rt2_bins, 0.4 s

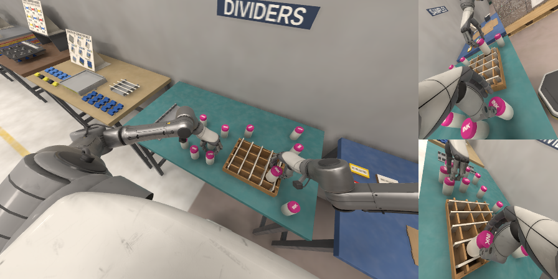R 479 -140 156, -1 1 -100, 77 64 0, 38, tips 14 24 134, 25 78 135, 7 79 135, -11 47 60. L 471 180 121, -1 0 -100, -24 97 0, 31, tips 15 -28 135, 26 -74 136, 7 -74 135, -10 -44 71. Base. Camera 123 30 735, 54 24 -81, 41 -91 0

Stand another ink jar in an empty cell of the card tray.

0 128 128 110 129 127 128 197 127 128 128 128 128 128 128 128 128 128 128 128 128 128 122 128 127 128 119 127 135 128 128 121 128 128 121 128 128 128 128 128 128 128
